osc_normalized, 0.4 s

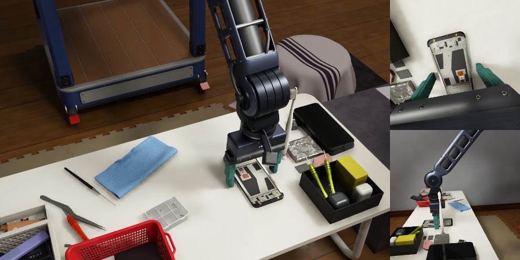R 1017 57 13, 0 0 -100, -1 -100 0, 96. Camera 1554 -300 716, -68 28 -67, 39 92 -1

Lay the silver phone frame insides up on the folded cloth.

[0.001, 0.000, 0.008, 0.000, 0.000, 0.000, -0.09]
